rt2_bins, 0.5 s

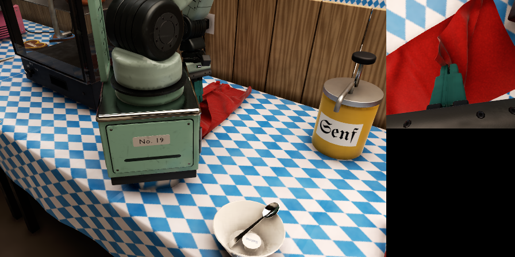R 148 222 69, 7 -26 -96, -89 -45 6, 2. Camera -2 -694 573, 12 82 -55, 99 -14 0

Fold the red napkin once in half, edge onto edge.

0 101 127 141 121 95 67 255
